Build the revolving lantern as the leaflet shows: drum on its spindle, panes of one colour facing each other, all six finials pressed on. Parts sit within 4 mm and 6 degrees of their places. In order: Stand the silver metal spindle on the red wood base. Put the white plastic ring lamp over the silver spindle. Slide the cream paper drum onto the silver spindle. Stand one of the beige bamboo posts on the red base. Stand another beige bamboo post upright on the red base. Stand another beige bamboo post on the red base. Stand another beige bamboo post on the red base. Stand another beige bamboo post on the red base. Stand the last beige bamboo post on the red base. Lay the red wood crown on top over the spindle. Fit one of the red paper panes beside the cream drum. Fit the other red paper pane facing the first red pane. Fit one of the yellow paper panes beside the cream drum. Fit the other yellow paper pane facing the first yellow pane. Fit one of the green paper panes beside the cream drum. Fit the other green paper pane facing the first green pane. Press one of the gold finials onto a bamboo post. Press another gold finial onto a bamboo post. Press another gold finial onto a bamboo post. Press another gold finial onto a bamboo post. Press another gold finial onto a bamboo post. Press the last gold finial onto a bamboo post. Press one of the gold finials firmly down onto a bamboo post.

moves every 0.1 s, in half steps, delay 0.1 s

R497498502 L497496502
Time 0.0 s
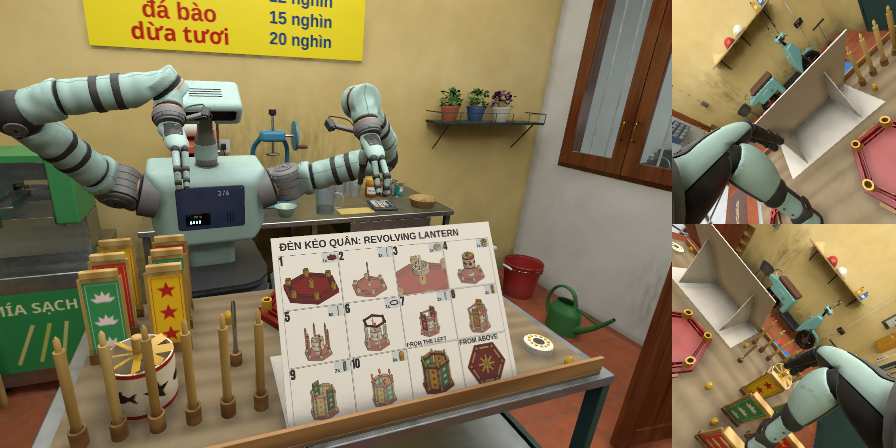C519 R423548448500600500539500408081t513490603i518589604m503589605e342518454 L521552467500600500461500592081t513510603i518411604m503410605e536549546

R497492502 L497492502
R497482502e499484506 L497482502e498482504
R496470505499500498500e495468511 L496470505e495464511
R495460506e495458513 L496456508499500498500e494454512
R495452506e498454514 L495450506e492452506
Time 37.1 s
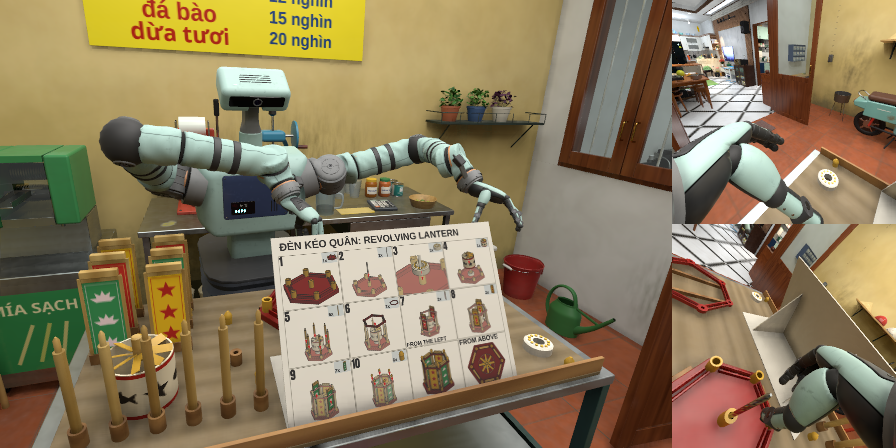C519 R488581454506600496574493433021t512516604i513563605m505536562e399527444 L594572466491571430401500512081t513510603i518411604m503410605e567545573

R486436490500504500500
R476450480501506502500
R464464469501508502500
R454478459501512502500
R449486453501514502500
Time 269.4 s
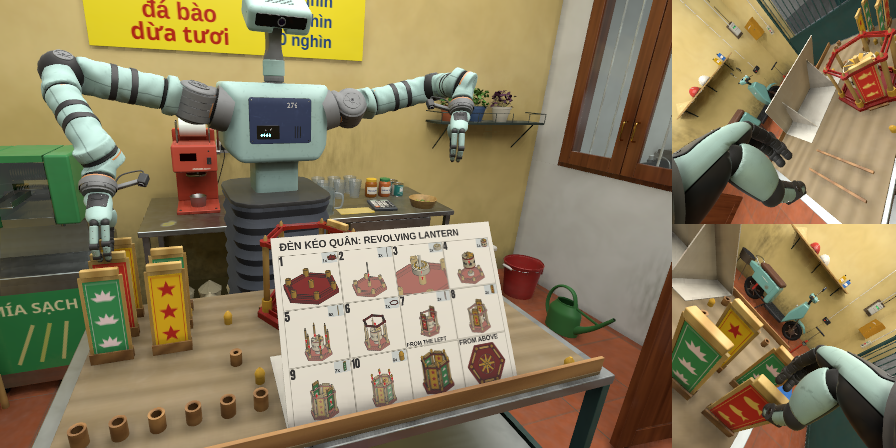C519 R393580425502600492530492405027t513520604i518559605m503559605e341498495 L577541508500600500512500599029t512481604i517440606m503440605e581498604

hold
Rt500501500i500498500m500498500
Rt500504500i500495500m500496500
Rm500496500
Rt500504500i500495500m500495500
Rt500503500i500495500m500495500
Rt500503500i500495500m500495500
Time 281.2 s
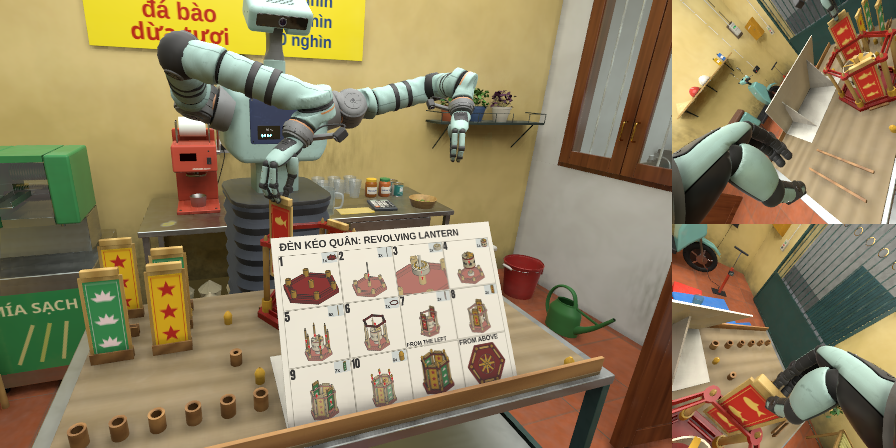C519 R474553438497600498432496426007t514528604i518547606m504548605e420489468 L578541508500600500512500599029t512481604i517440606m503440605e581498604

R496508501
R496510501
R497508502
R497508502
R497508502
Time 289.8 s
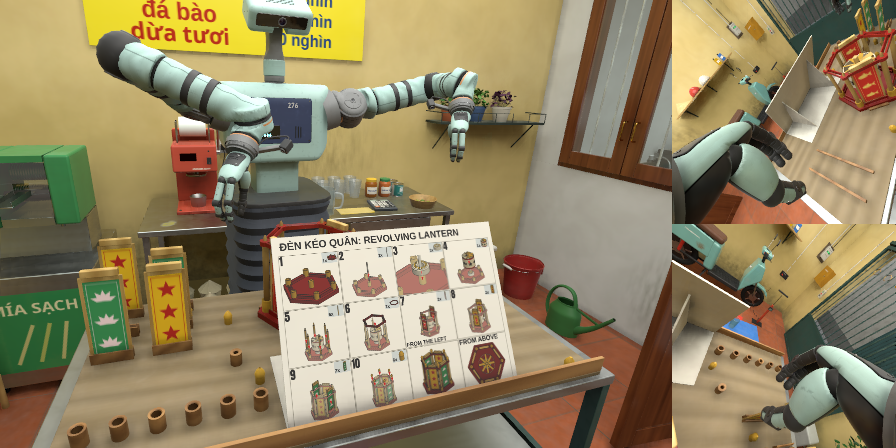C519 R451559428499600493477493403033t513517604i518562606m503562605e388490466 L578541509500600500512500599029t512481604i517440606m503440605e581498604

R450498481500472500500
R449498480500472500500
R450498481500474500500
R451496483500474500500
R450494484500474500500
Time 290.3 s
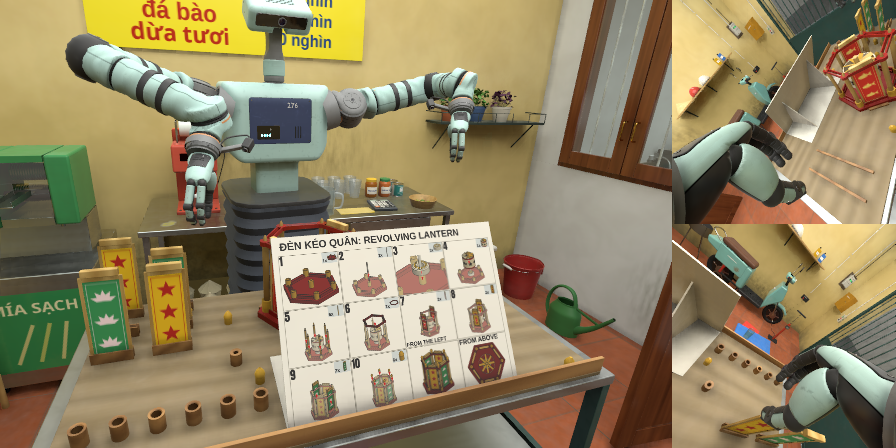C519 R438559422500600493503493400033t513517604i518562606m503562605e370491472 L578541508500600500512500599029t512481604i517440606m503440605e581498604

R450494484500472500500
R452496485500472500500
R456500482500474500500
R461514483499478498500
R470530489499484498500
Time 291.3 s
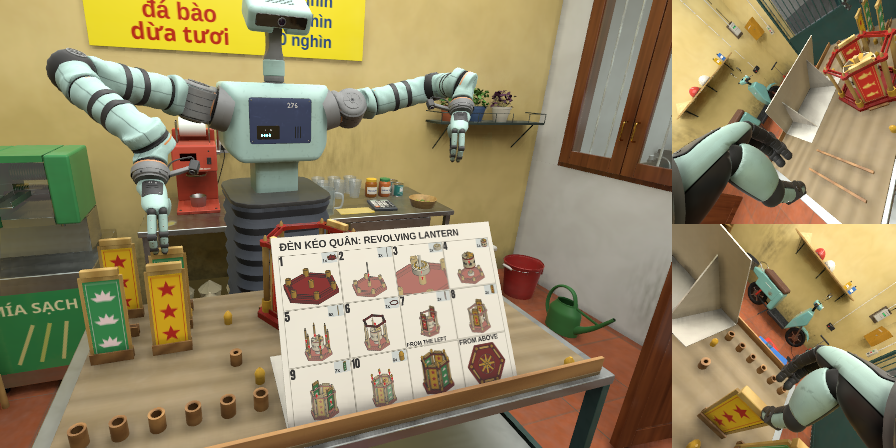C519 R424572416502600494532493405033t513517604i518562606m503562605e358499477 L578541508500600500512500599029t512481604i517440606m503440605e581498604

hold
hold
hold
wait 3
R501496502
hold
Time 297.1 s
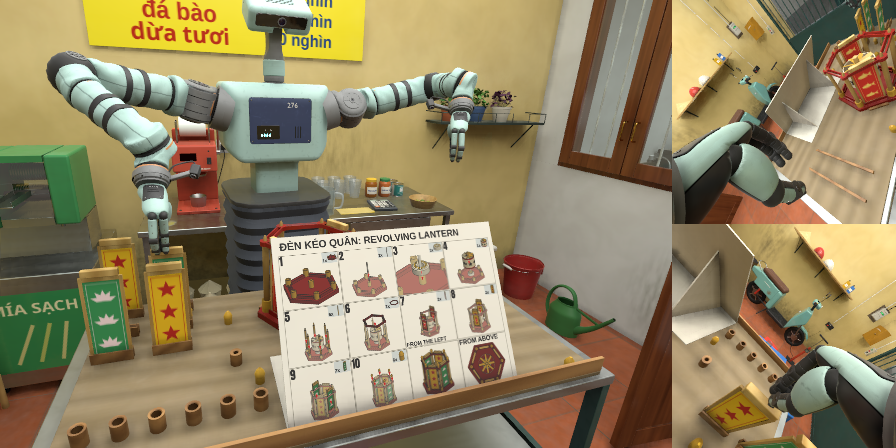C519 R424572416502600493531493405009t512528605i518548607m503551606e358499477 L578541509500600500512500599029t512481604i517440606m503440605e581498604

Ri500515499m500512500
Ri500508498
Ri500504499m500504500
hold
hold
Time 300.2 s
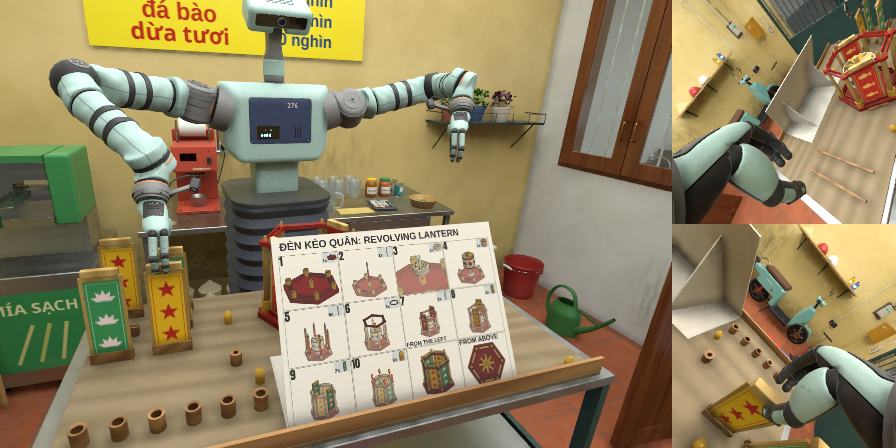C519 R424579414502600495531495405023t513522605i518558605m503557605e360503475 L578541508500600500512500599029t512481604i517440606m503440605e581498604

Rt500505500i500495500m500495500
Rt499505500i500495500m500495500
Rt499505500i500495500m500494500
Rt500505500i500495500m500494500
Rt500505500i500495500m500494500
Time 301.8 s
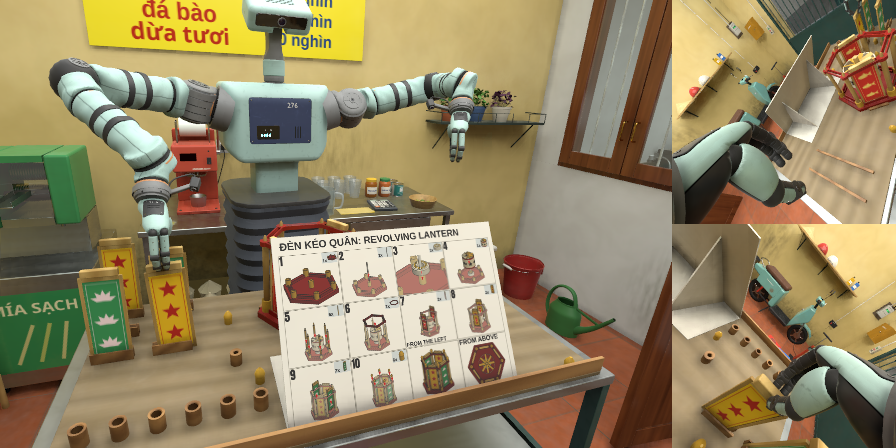C519 R424578414502600495531495405007t513529605i518549605m504549606e360502475 L578541508500600500512500599029t512481604i517440606m503440605e581498604

R497462502
R500452503
R502446503501500502500
R511438502
R521432502
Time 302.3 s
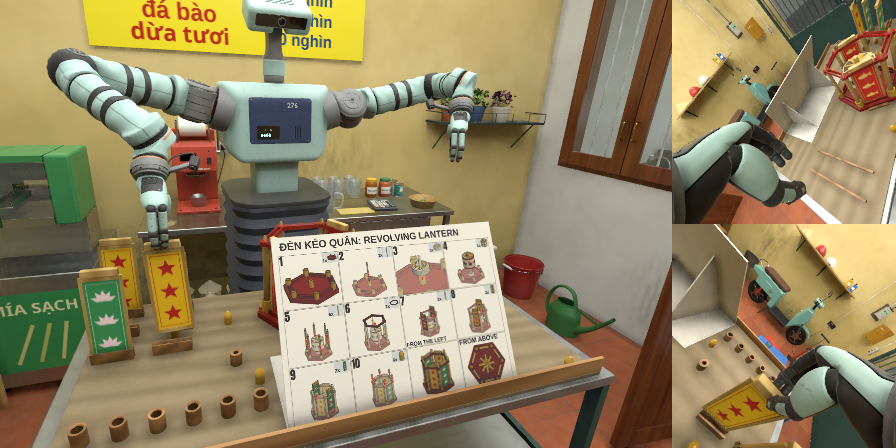C519 R425565415501600495531495405007t513529605i518549605m504549606e359496477 L577541508500600500512500599029t512481604i517440606m503440605e581498604

R528432505
R532432507
R535432507
R535432507
R533432508502500499500
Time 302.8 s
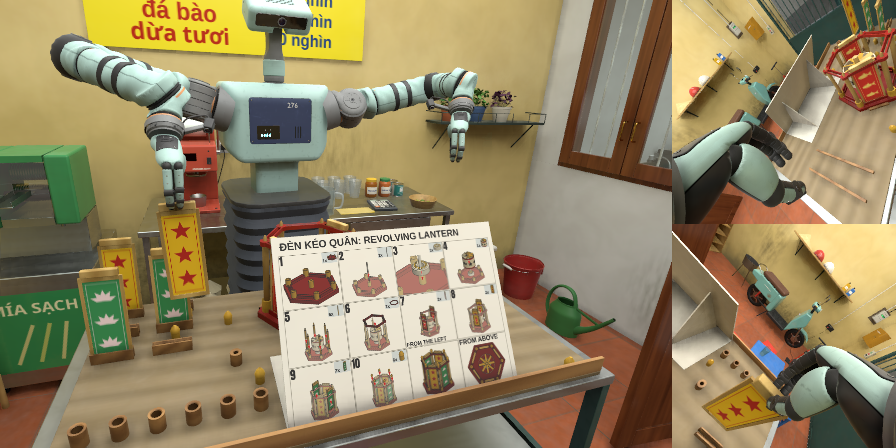C519 R434546416501600495531495405007t513529605i518549605m504549606e363489477 L578541508500600500512500599029t512481604i517440606m503440605e581498604

R531432510e523468498
R532432507
R532434504
R533440506
R539446509
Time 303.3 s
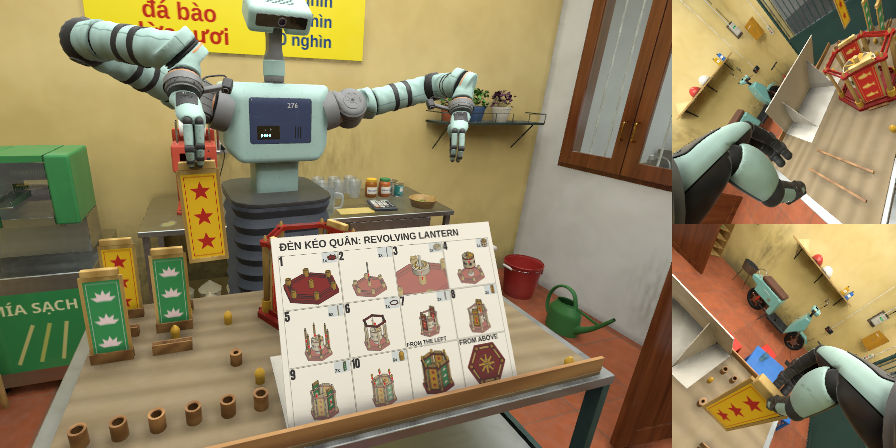C519 R444529418501600496531496405007t513529605i518549605m504549606e370482476 L578541508500600500512500599029t512481604i517440606m503440605e581498604

R546462514
R555478520
R562488522
R566496524
R567498526
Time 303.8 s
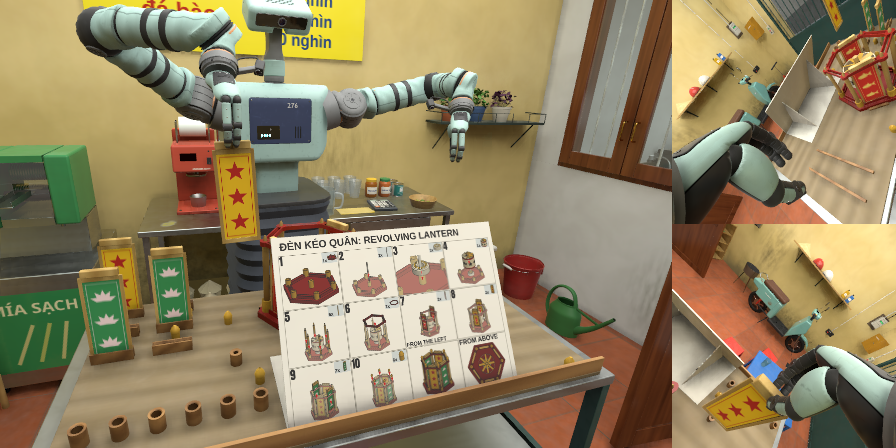C519 R460524423501600496531496405007t513529605i518549605m504549606e382478473 L578541508500600500512500599029t512481604i517440606m503440605e581498604

R566498527500500500500
R566498524t502512496i499494498
R568500523
R571498524
R571498524
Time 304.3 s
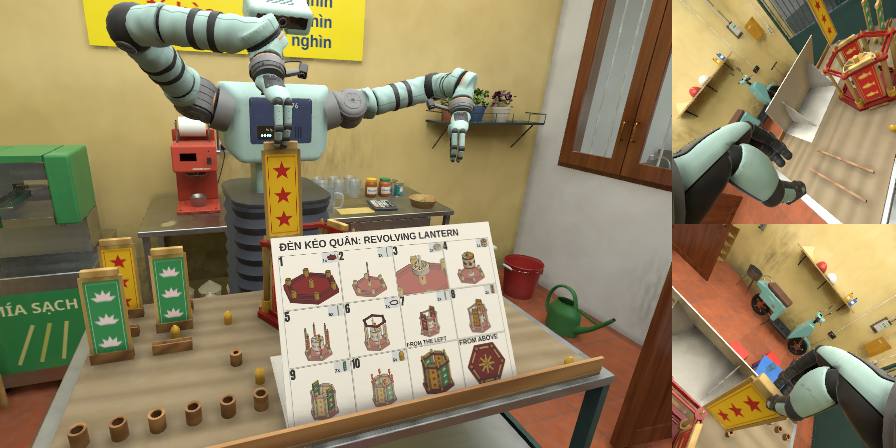C519 R480524430501600496531496405007t513529605i517549605m504549606e399476471 L578541508500600500512500599029t512481604i517440606m503440605e581498604

R561500523
R548502520
R534508517
R521516512
R513518508
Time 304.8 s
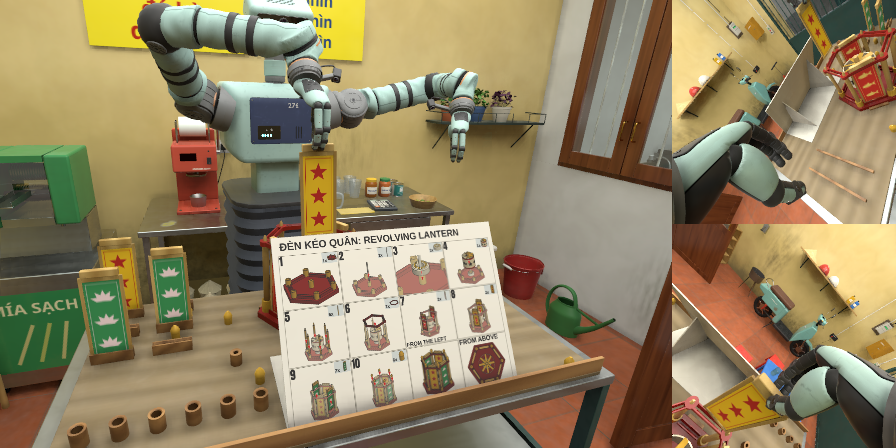C519 R494527435501600496531496405007t513529605i517549605m504549606e411476471 L578541509500600500512500599029t512481604i517440606m503440605e581498604

R509514506
R505506504
hold
hold
hold
hold
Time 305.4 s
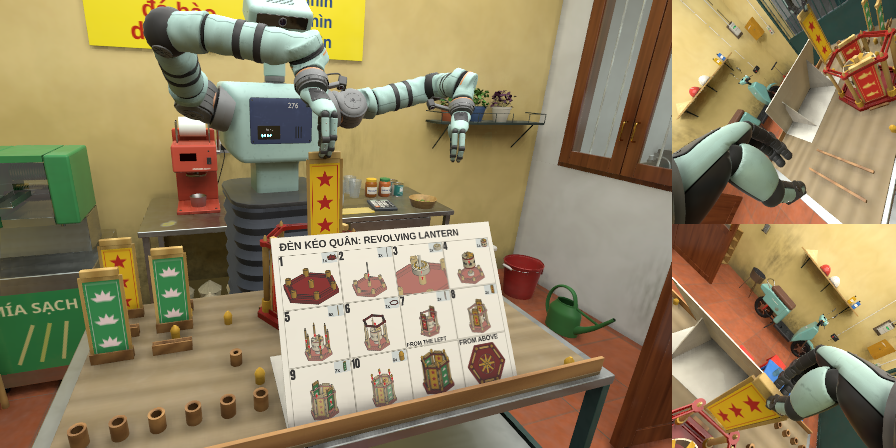C519 R495529435501600496531496405007t513529605i517549605m504549606e413477471 L578541509500600500512500599029t512481604i517440606m503440605e581498604

R496498501
hold
R493498500
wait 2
Rt500512496m500495497
hold
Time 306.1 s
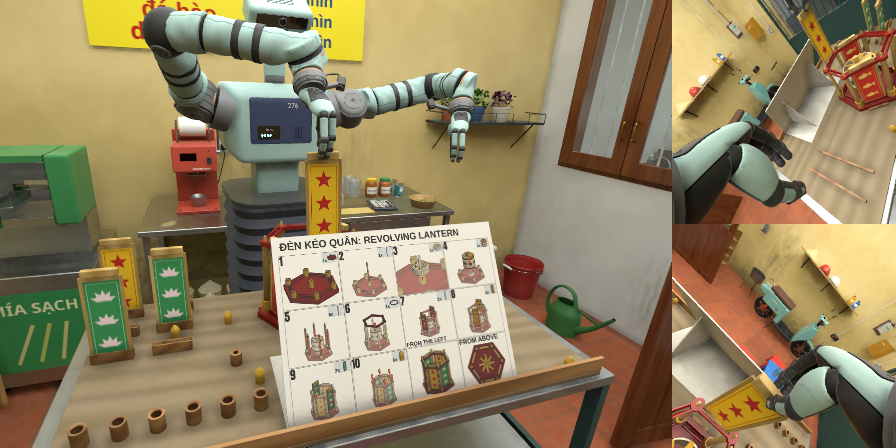C519 R495529435501600496531496405007t513529605i517549605m504549606e413477471 L578541508500600500512500599029t512481604i517440606m503440605e581498604

hold
R497498500500498500500
R497500500500496503500
R497502500500494503500
R499502498498494501500
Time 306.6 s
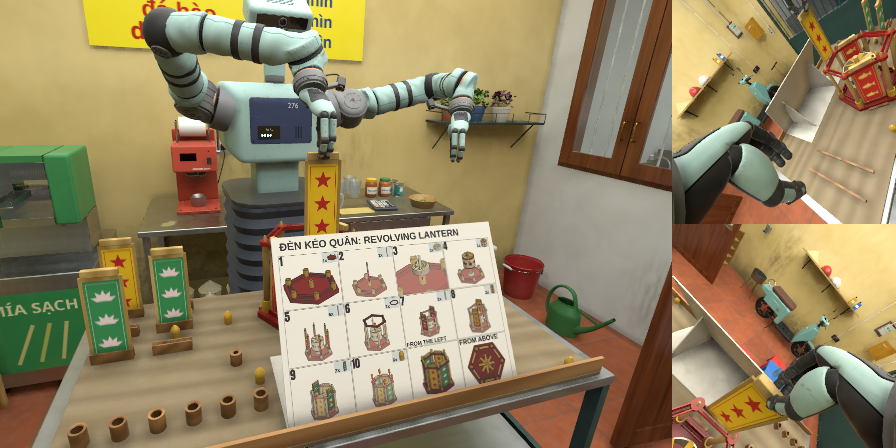C519 R495529435500600496533496406007t513529605i517549605m504549605e413478470 L578541509500600500512500599029t512481604i517440606m503440605e581498604

R499504498498494501500
R497504500500494503500
R497502500500494503500
R497500500
hold
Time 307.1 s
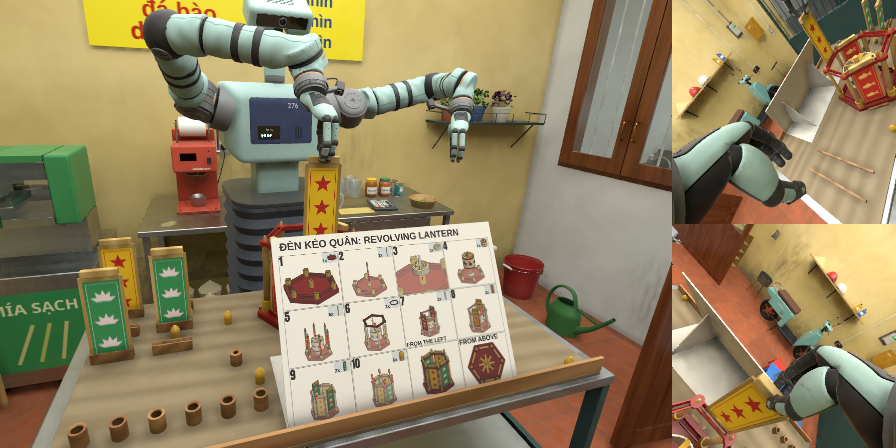C519 R496531434498600495538496408007t513529605i517549605m504549605e413479470 L578541508500600500512500599029t512481604i517440606m503440605e581498604

hold
hold
hold
hold
R497496502
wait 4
Rt499511496i500494498
hold
hold
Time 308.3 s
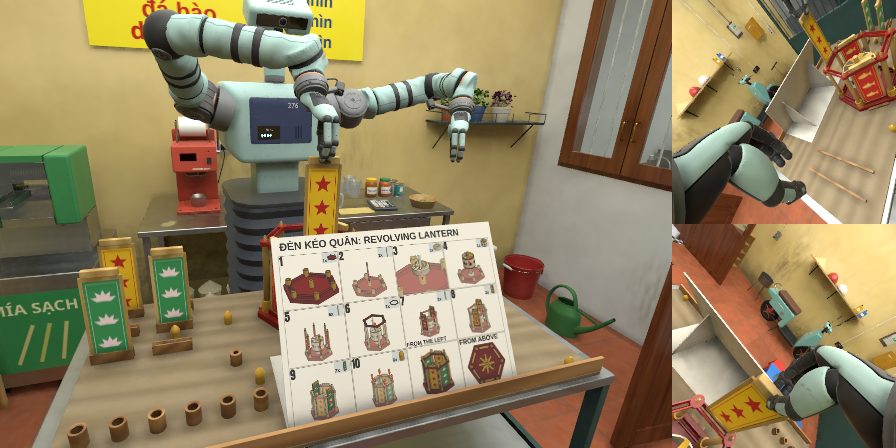C519 R496531434498600495538496408007t512529605i518549605m504549605e413479470 L578541508500600500512500599029t512481604i517440606m503440605e581498604

hold
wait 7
R497496502500502497500
hold
R496496501502502499500
R496496501502502499500
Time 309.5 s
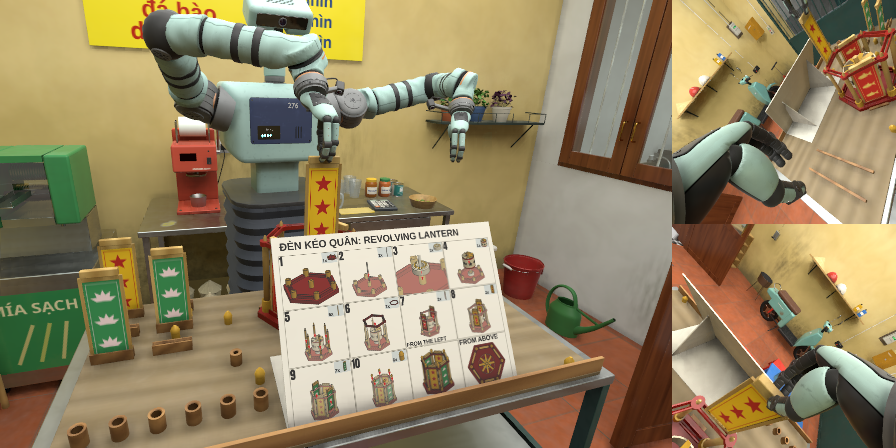C519 R496531434499600496537496407007t512529604i518549605m504549605e413479470 L578541508500600500512500599029t512481604i517440606m503440605e581498604

R497498502500502497500
R496498501500502497500
hold
hold
R495500503
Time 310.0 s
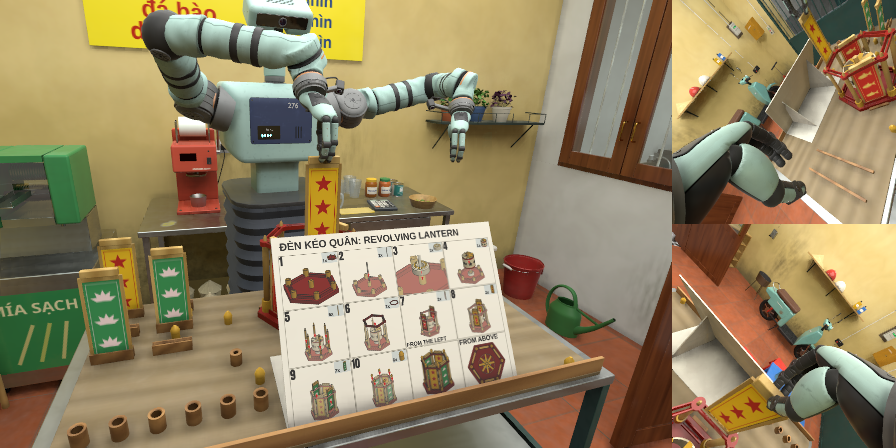C519 R496531434500600497536497407007t512529604i518549605m504549605e413479470 L578541508500600500512500599029t512481604i517440606m503440605e581498604

R495504503
R496506501t501512496
R496508501
R496508501
R496508501
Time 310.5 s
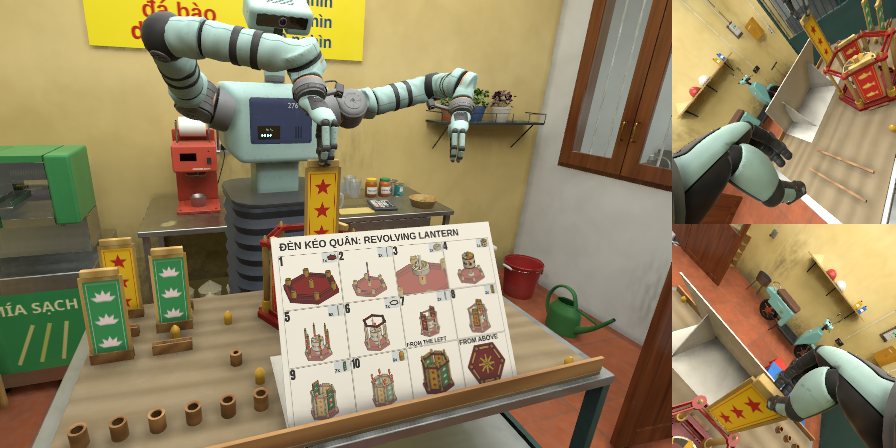C519 R495533434500600497536497407007t512529604i518549605m504549605e413480469 L578541509500600500512500599029t512481604i517440606m503440605e581498604

R497508502
R497508502
R497508502
R497508502
R498508501
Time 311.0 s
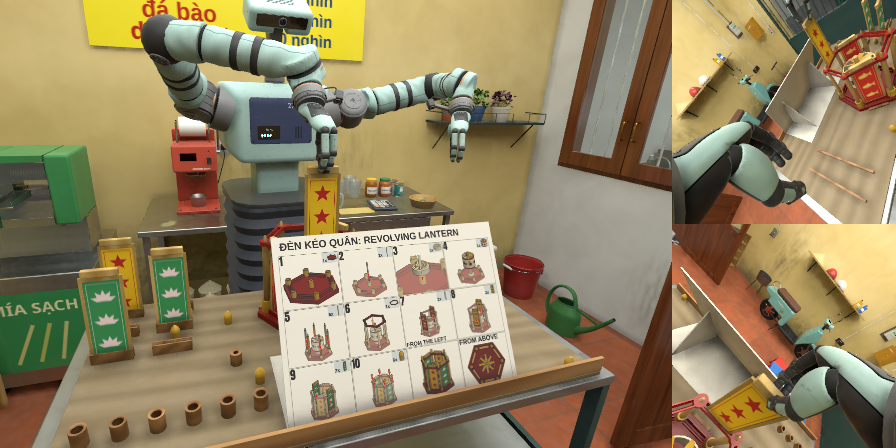C519 R495536434500600497536497407007t512529604i518549605m504549605e413482469 L578541508500600500512500599029t512481604i517440606m503440605e581498604

R498508501
R497508502
R497508502
R496508501
R496508501
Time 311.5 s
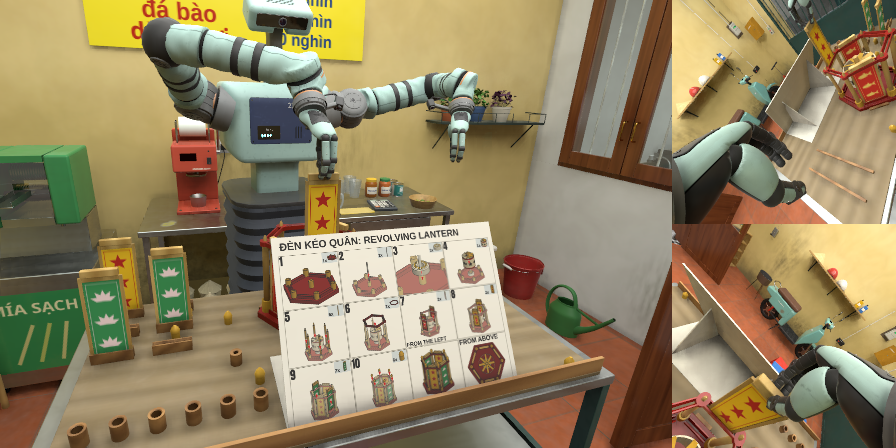C519 R495540434500600497536497407007t512529604i518549605m504549605e413483468 L578541508500600500512500599029t512481604i517440606m503440605e581498604

R496508501
R498508501
R498508501
R496508501
R496508501
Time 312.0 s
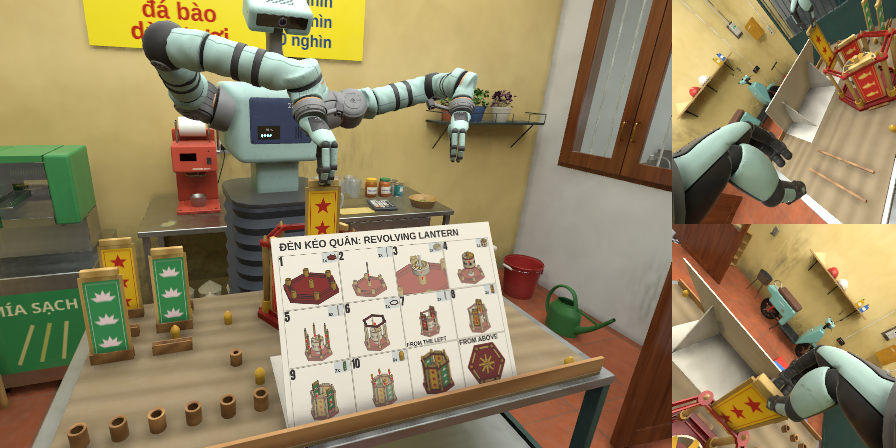C519 R496542434500600497536497407007t512529604i518549605m504549605e413485468 L578541508500600500512500599029t512481604i517440606m503440605e581498604

R497508502
R497508502
R495508503
R495508503
R497508502
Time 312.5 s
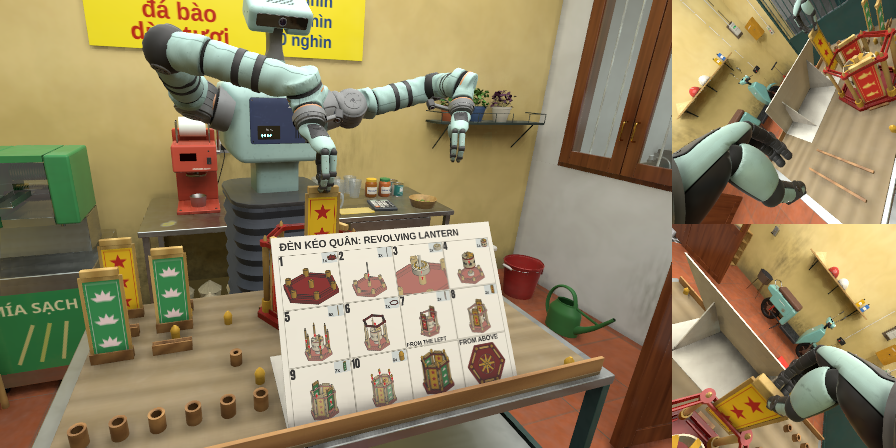C519 R495546434500600497536497407007t512529604i518549605m504549605e413486467 L578541508500600500512500599029t512481604i517440606m503440605e581498604

R497508502
R497508502
R497508502i500493498m499496499
R496508501
R496508501
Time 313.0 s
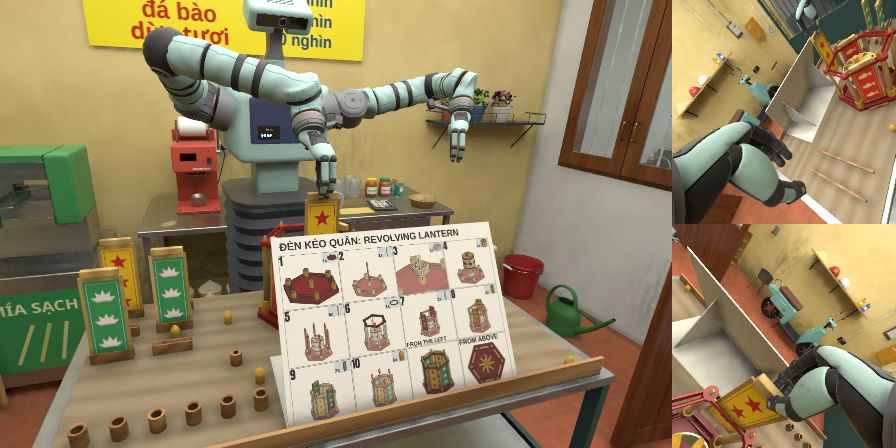C519 R495549434500600497536497407007t512529604i518549605m503549606e414488467 L578541508500600500512500599029t512481604i517440606m503440605e581498604

R497508502
R498508501
R497508500
R496508501
R496508501
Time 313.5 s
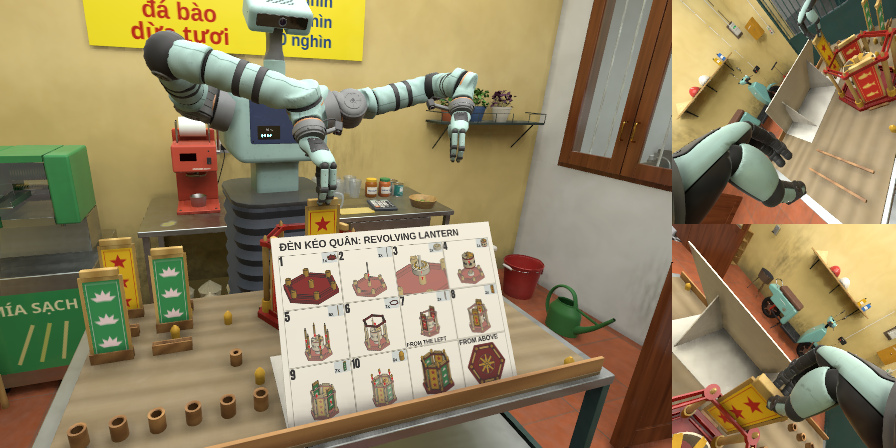C519 R495552434500600497536497407007t512529604i518549605m503549606e414489466 L578541508500600500512500599029t512481604i517440606m503440605e581498604

R497508502
R497508502
R497508502
R497508502
R498508501
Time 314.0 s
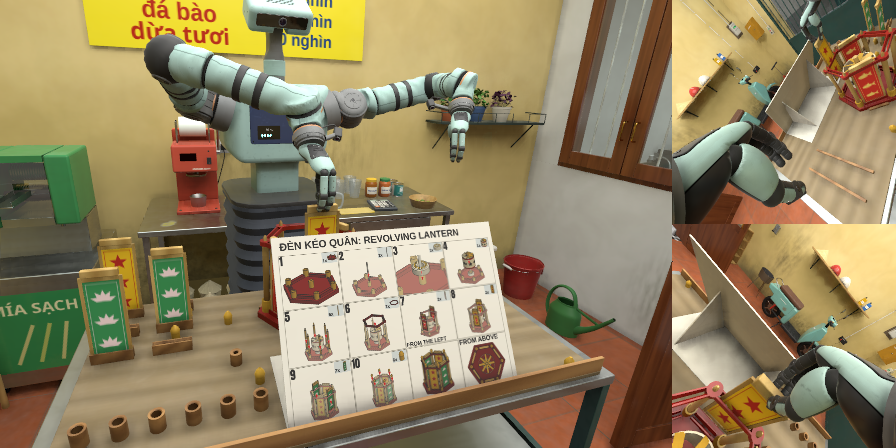C519 R495555434500600497536497407007t512529604i518549605m502549606e415491466 L578541508500600500512500599029t512481604i517440606m503440605e581498604

R497508500
R496508501
R497508502
R497508502
R497508502
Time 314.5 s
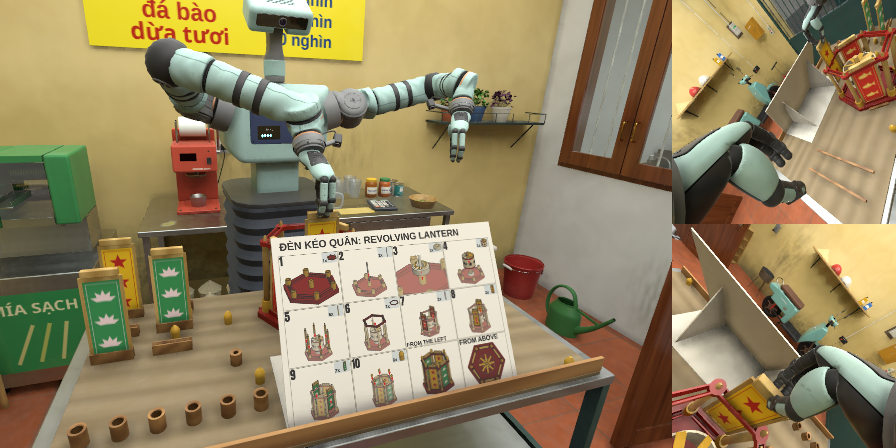C519 R495558434500600497536497407007t512529604i518549605m502549606e415493465 L578541508500600500512500599029t512481604i517440606m503440605e581498604

R497510502
R496510501
R496508501
R496508501
R496508501
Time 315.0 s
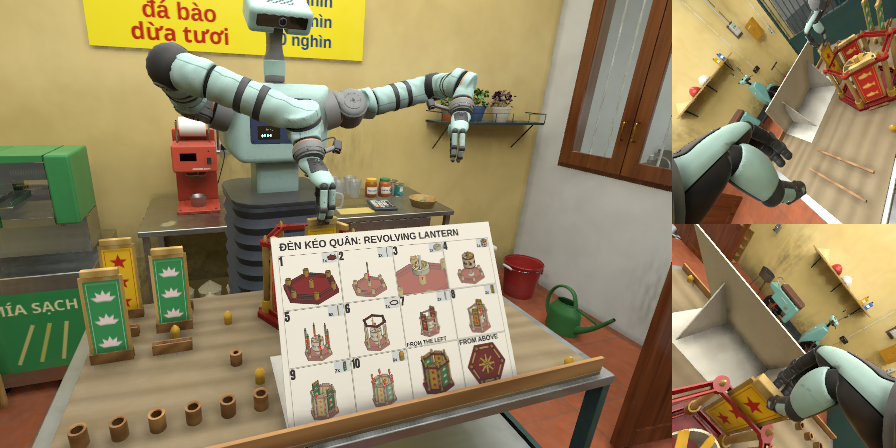C519 R495561434500600497536497407007t512529604i518549605m502549606e415494465 L578541508500600500512500599029t512481604i517440606m503440605e581498604

R497508502t501511497m501495498
R495508503
R495506503
R497506502
R498508501
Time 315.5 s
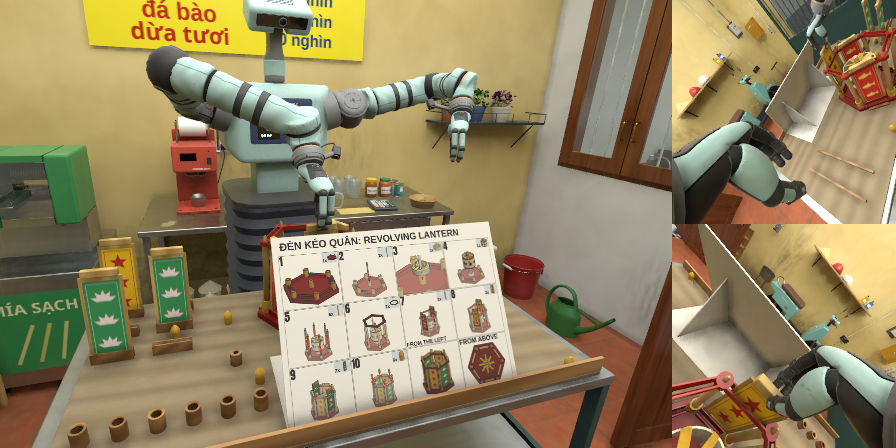C519 R495564434500600497536497407007t513529605i518549605m503549606e416496464 L578541508500600500512500599029t512481604i517440606m503440605e581498604

R497510502
R497510502
R497508502
R497506502
R497506502
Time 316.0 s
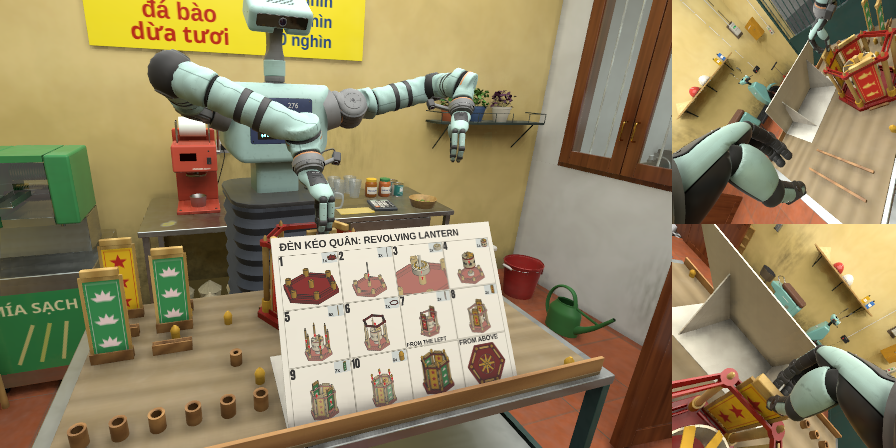C519 R495568434500600497536497407007t513529605i518549605m503549606e416498464 L578541508500600500512500599029t512481604i517440606m503440605e581498604

R497508502
R498506501
R497504500
hold
hold
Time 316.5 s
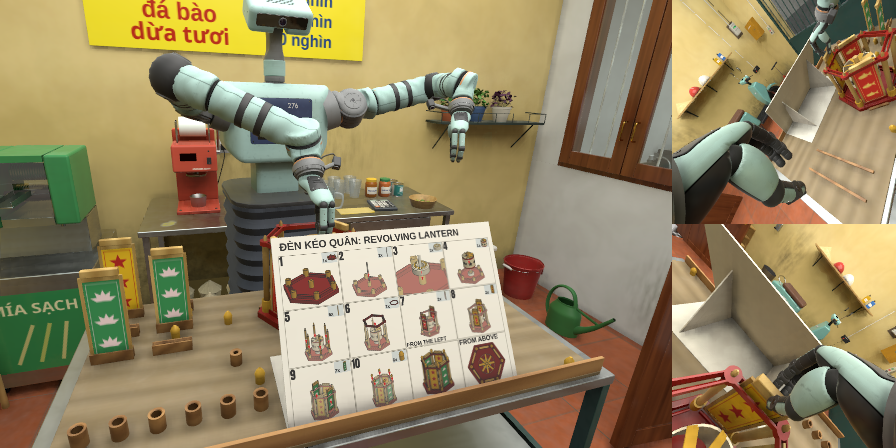C519 R495570434500600497536497407007t513529605i518549605m503549606e417499464 L578541508500600500512500599029t512481604i517440606m503440605e581498604

hold
R497498502
R497502502500502500500
R497504502
R500504503498502501500
R500504503
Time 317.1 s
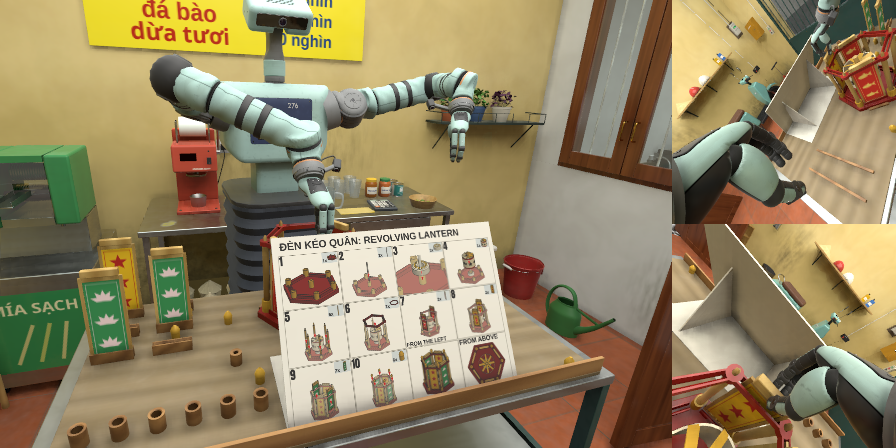C519 R495571434500600496535497406007t513529605i518549605m503549606e418500464 L578541508500600500512500599029t512481604i517440606m503440605e581498604

R497502502
R496504501
R496504501
R497504502
R497504502
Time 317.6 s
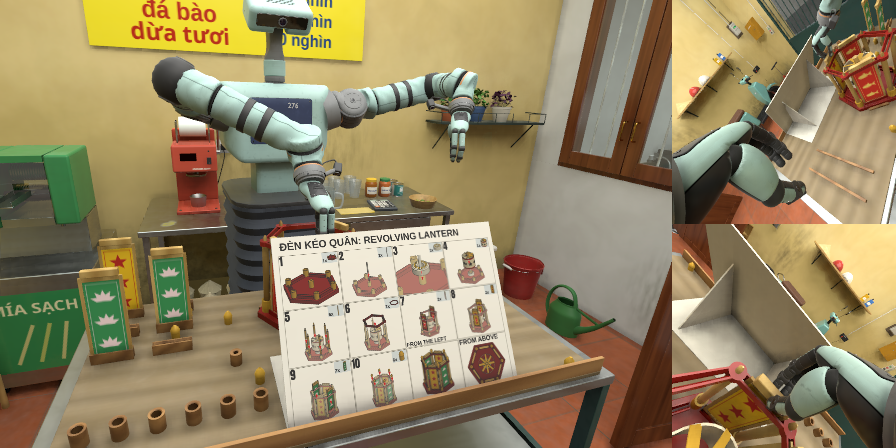C519 R495573434500600496535496406007t513529605i518549605m503549606e418501464 L578541508500600500512500599029t512481604i517440606m503440605e581498604

R497504500
R498504501
R498502501
R497504500
R497504500
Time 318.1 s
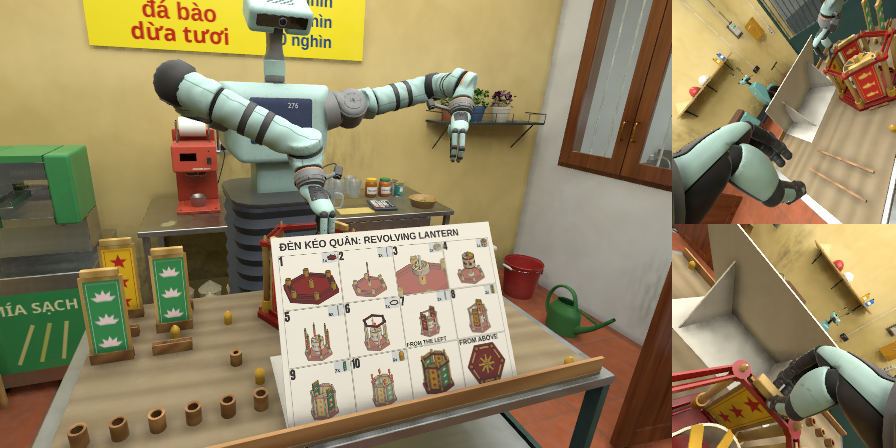C519 R496575434499600496535496406007t513529605i518549605m503549606e419502464 L578541508500600500512500599029t512481604i517440606m503440605e581498604

R498504501
hold
R496496501
hold
R498498501
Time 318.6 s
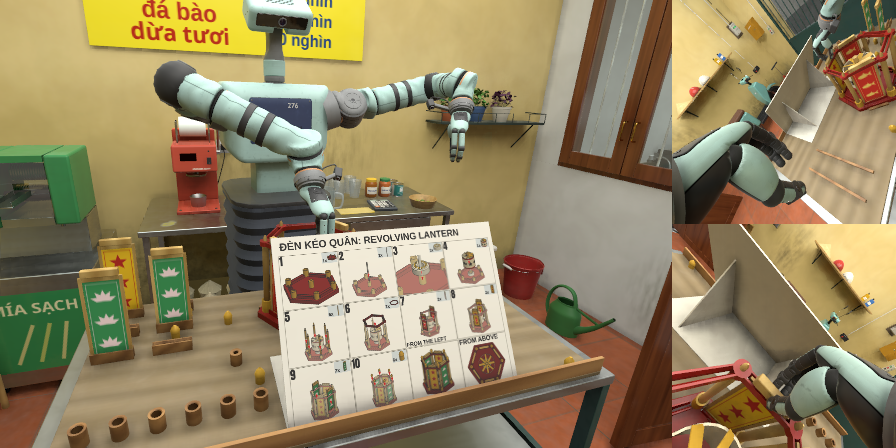C519 R496575434499600496535496406007t512529605i518549605m503549606e419502464 L578541509500600500512500599029t512481604i517440606m503440605e581498604

hold
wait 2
Rt501508498i499495498m500496498
Rt500502499i500499499m500499499
Rt500499500i500501500m500501500
Rt500499500i500502500m500502500
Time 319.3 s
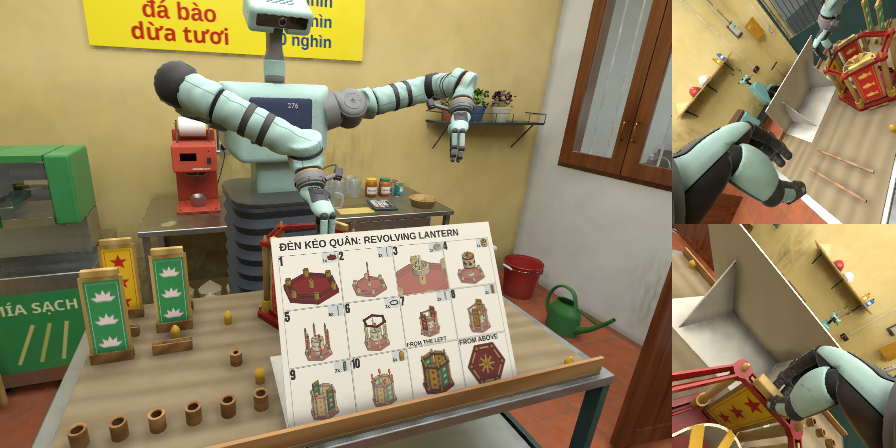C519 R496575434499600496535496406009t512528605i518550605m503549606e419502464 L578541509500600500512500599029t512481604i517440606m503440605e581498604

Rt500498500i500502500m500502500
Rt500498500i500503500m500503500
Rt500496500i500504500m500505500
Rt500497500i500503500m500504500
Rt500499499
hold
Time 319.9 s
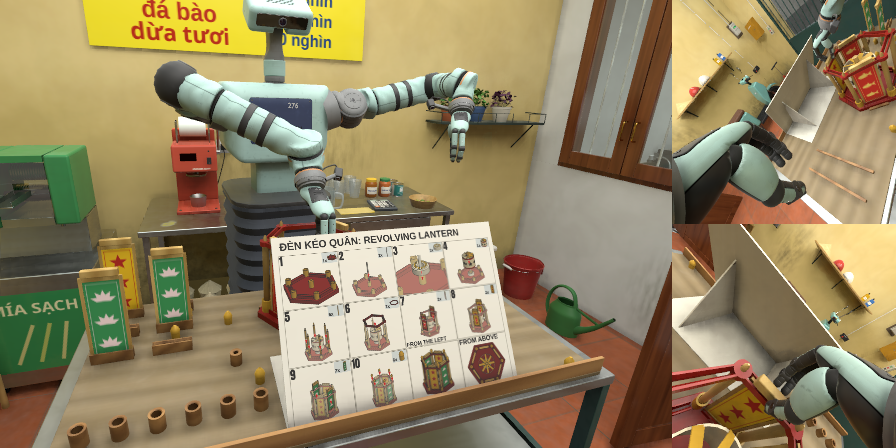C519 R496575434499600496535496406018t512524605i518554605m503555606e419502464 L578541509500600500512500599029t512481604i517440606m503440605e581498604

Rt501498500i500502501m500502500
Rt500495500i500505500m501505499
hold
Rm500503500
hold
hold
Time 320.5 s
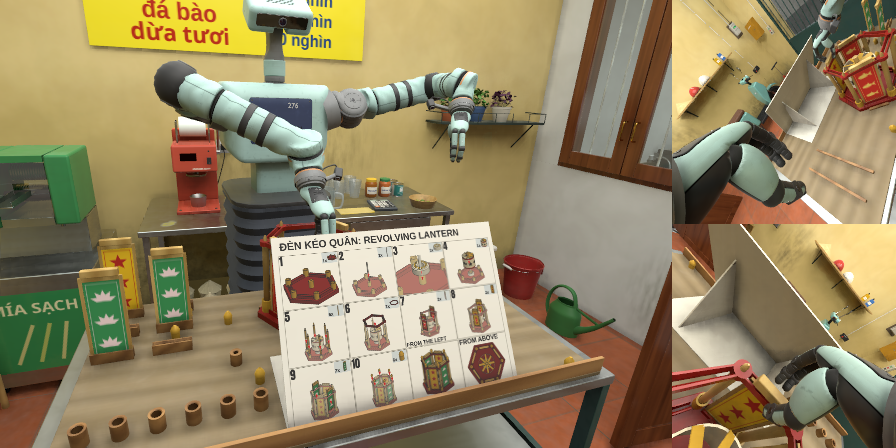C519 R496575434499600496535496406028t512519604i518559605m503560605e419502464 L578541508500600500512500599029t512481604i517440606m503440605e581498604

R497494502t500499500i500501500
R497482502
R496468501t501498500i500502500m500501500
R493456500
R488446501t500498500i500502500m500502500
R478442503
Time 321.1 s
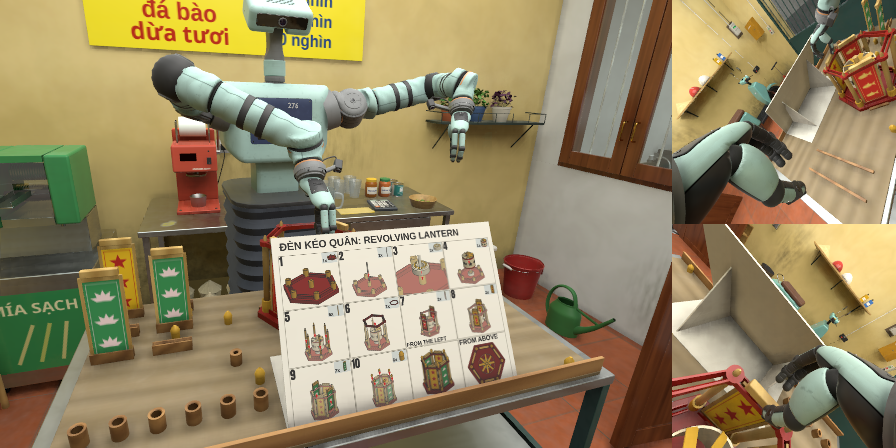C519 R495568434500600496535496406031t513518604i518561605m503561605e416496465 L578541508500600500512500599029t512481604i517440606m503440605e581498604

R461446508
R439466511500502500500t500499500
R422484514
R414494514
R412498514500500500500
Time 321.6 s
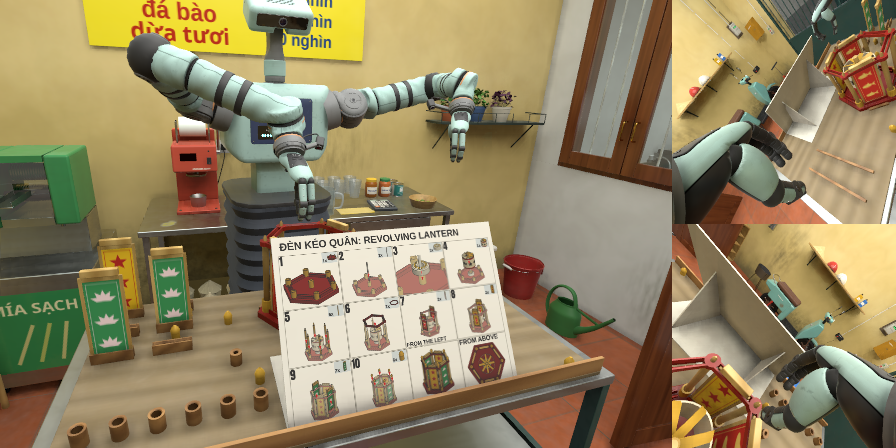C519 R481559436500600495534496406033t513517604i518562605m503562605e400489465 L578541509500600500512500599029t512481604i517440606m503440605e581498604

R408496512
R407494510
R405496511501502502500
R404498509
R405498508
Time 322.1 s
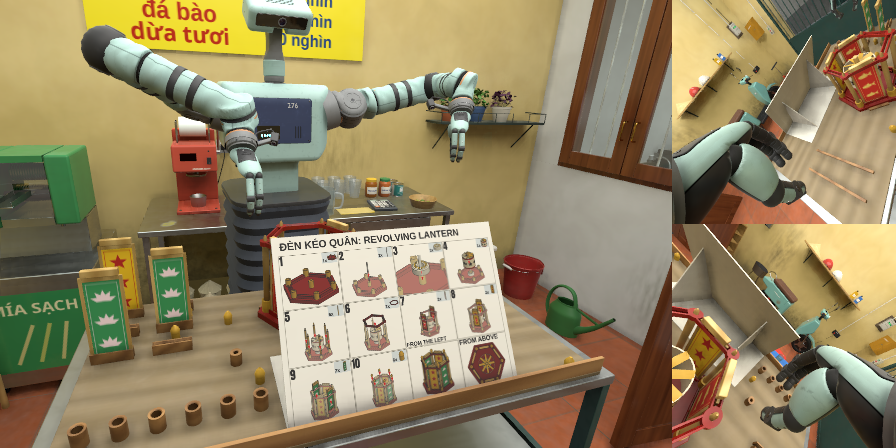C519 R453558438500600495533495406033t513516604i518562605m503562606e376487471 L578541508500600500512500599029t512481604i517440606m503440605e581498604

R407500507502502499500
R409502503
R409502503
R411502506
R414500510
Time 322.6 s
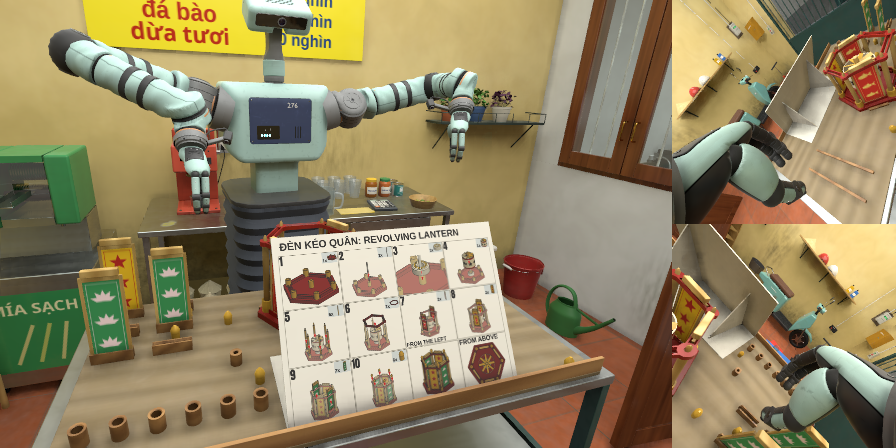C519 R431559438501600495533495406033t513516604i518562605m503562605e353489484 L578541508500600500512500599029t512481604i517440606m503440605e581498604

R413500508
R411502506500502500500
R413500508
R414498510
R414496510
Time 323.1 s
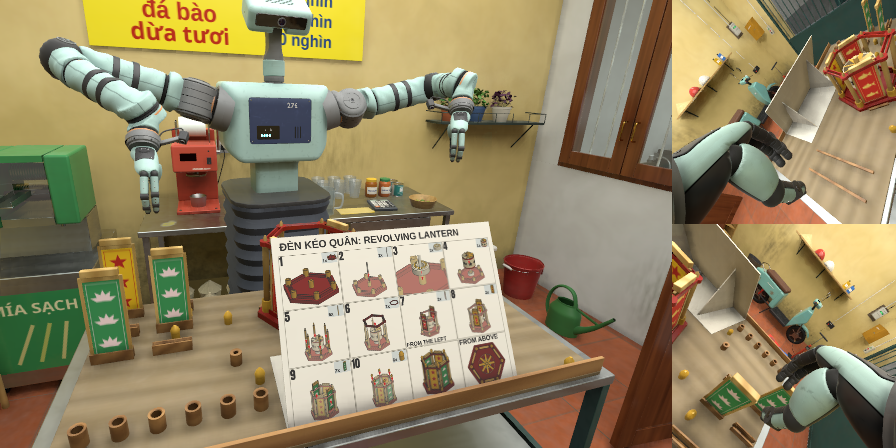C519 R406559440501600495532495405033t513516604i518562605m503562606e338492504 L577541508500600500512500599029t512481604i517440606m503440605e581498604

R418498509
R430512508500502500500
R447528505
R472542505
R491548504
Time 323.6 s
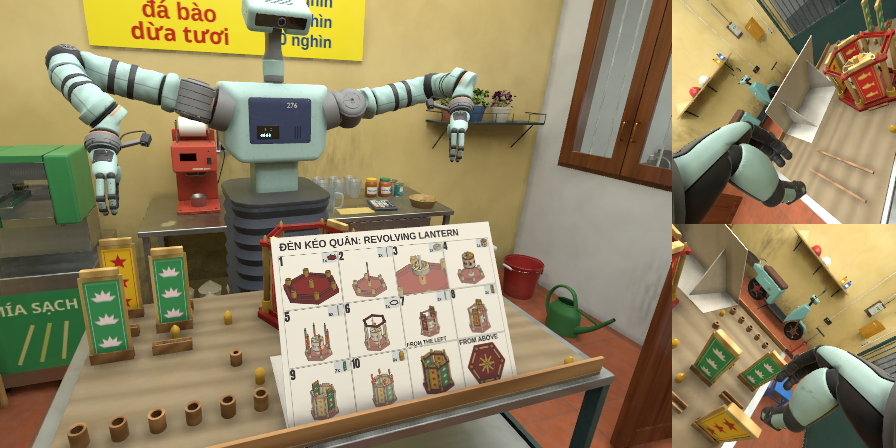C519 R387565441502600495531495405033t513516604i518562605m503562606e333493515 L577540509500600500512500599029t512481604i517440606m503440605e581498604

R498540501
R500528500
hold
R500500503
hold
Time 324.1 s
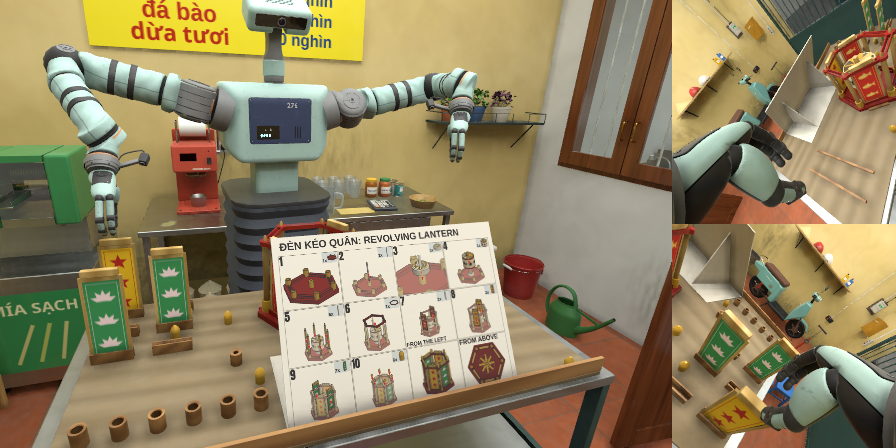C519 R387572441501600495531495405033t513516604i518562605m503562606e333494512 L577541508500600500512500599029t512481604i517440606m503440605e581498604

hold
hold
hold
R503498500
hold
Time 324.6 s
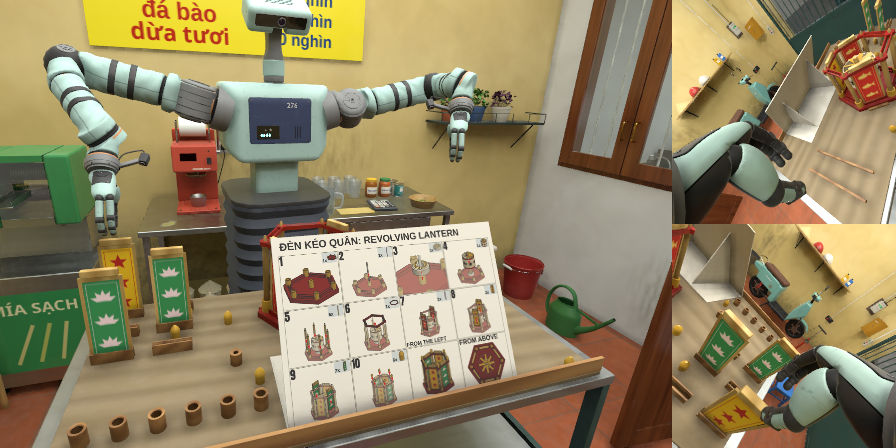C519 R387572441501600495531495405033t513516604i518562605m503562606e334494511 L577541508500600500512500599029t512481604i517440606m503440605e581498604

hold
Rm500501500
R500500503t500499500i500501500
R500504503
R500506503
R500508503
